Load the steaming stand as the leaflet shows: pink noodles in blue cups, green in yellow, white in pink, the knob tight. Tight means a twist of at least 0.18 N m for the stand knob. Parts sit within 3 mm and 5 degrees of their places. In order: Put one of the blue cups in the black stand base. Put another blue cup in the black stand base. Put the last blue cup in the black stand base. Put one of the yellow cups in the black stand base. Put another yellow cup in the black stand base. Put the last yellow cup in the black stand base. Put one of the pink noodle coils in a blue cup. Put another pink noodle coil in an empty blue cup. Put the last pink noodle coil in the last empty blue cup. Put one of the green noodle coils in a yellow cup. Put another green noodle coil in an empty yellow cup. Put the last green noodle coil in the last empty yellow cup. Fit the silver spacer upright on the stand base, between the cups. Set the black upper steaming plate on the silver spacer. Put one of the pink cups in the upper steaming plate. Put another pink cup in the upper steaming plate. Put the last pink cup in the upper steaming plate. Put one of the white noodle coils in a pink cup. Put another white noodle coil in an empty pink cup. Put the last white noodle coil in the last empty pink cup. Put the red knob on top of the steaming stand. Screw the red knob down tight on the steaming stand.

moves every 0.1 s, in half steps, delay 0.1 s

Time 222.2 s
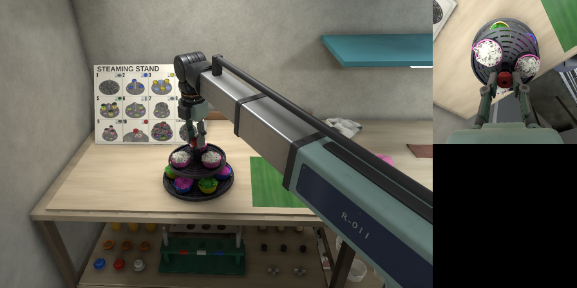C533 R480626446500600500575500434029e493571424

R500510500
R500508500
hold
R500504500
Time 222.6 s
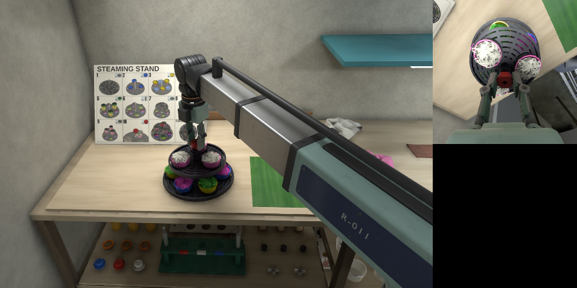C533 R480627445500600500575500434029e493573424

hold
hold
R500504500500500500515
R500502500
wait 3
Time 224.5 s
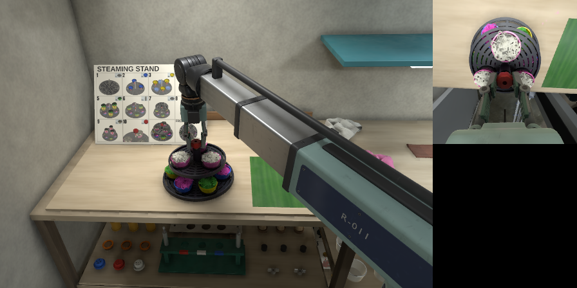C533 R480628445500600500600500506029e493573424

hold
R500504500
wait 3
R500502500500518500500
R500502500500550500500
R500504500500580500500
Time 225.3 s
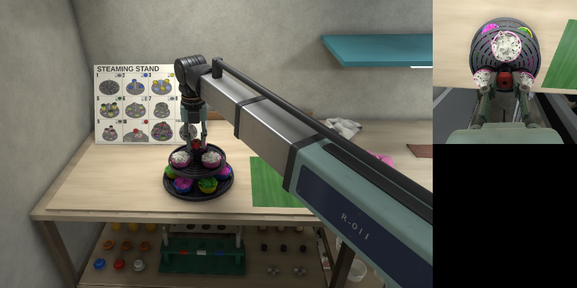C533 R480628445500600500600500504029e493573424

R500504500500598500500
R500504500500606500500
R500502500500608500500
R500502500500610500500
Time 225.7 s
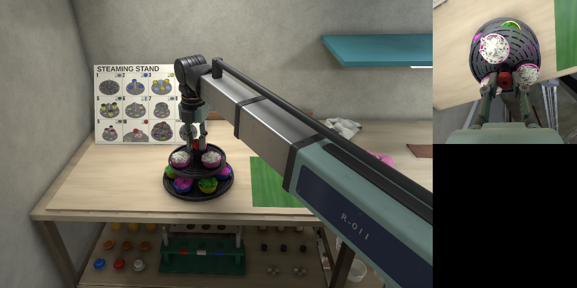C533 R480628445500600500590500456029e493573424

R500504500500610500500
R500504500500610500500
R500504500500608500500
R500502500500608500500
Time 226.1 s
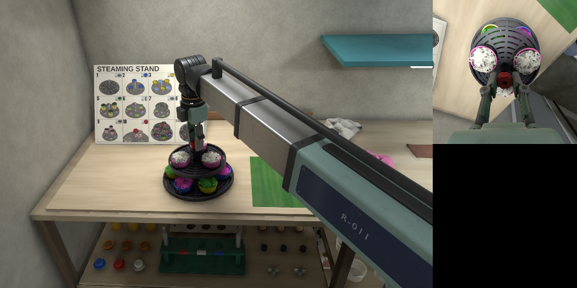C533 R480628445500600500546500411029e493573424

R500502500500608500500
R500504500500610500500
R500504500500610500500
R500504500500608500500
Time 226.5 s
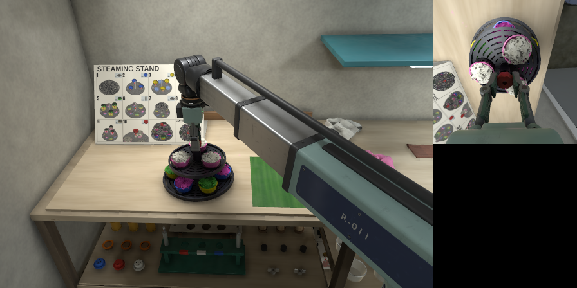C533 R480628445500600500485500401029e493573424

R500502500500608500500
R500502500500608500500
R500504500500610500500
R500504500500608500500
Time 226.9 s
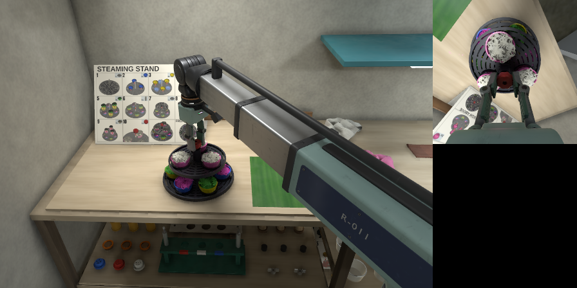C533 R480628445500600500430500429029e493573424

R500502500500608500500
R500504500500608500500
R500504500500608500500
R500502500500608500500
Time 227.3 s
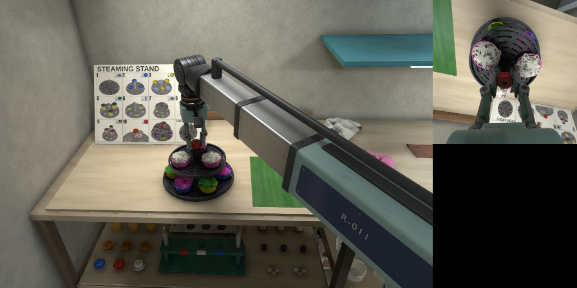C533 R480628446500600500401500484029e493573424

R500502500500608500500
R500504500500608500500
R500504500500608500500
R500502500500608500500
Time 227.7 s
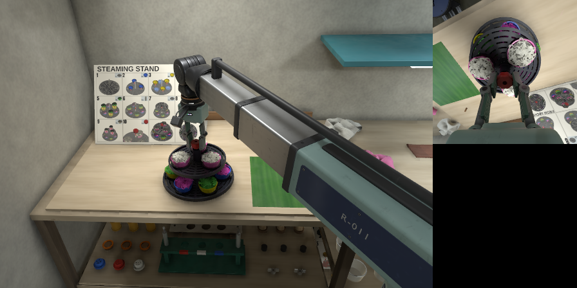C533 R480628446500600500411500545029e493573424

R500504500500608500500
R500504500500608500500
R500502500500608500500
R500502500500608500500
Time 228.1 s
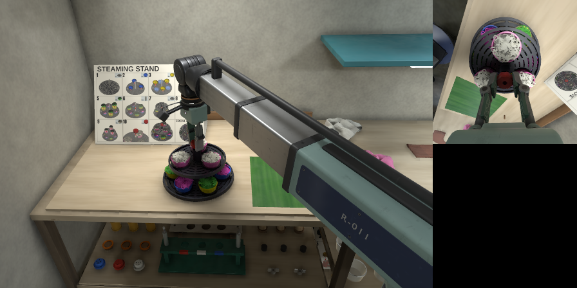C533 R480628446500600500454500589029e493573424

R500504500500608500500
R500504500500608500500
R500502500500608500500
R500504500500606500500
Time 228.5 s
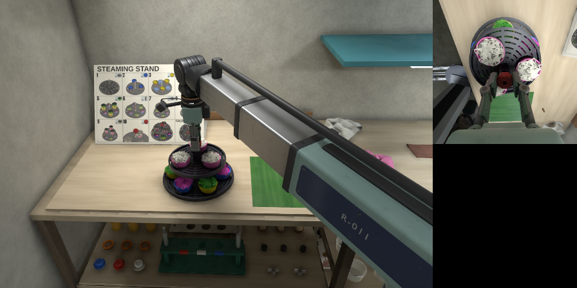C533 R480628446500600500515500599029e493573424

R500504500500592500500
R500504500500560500500
R500504500500530500500
hold
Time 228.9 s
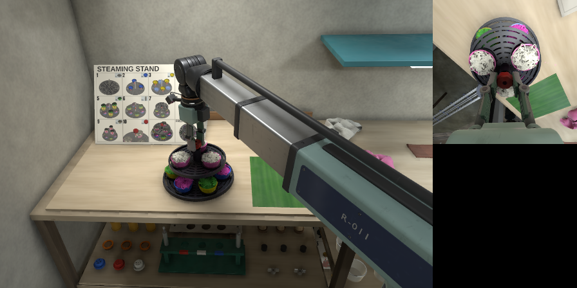C533 R480628446500600500564500577029e493573424

hold
hold
R500500500
hold
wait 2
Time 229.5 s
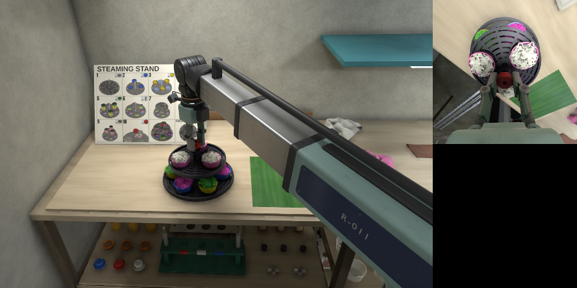C533 R480628446500600500567500574029e493573424

R500500500500500500515
hold
hold
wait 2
R500502500500478500500
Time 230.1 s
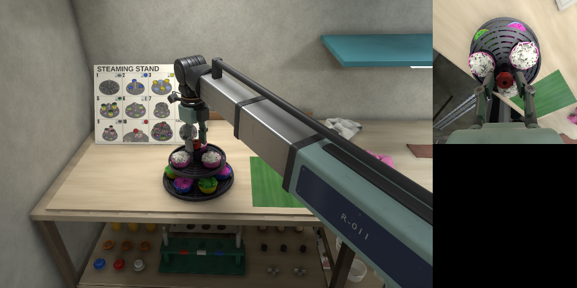C533 R480628446500600500567500574044e493573424

R500502500500446500500
R500502500500408500500
R500502500500378500500
R500500500500360500500
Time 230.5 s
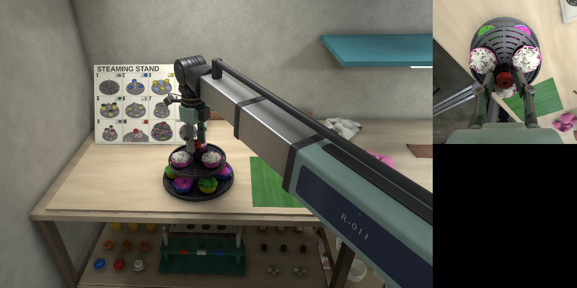C533 R480628446500600500546500589044e493574424

R500500500500350500500
R500500500500348500500
R502500500500348500500
R500500500500348500500
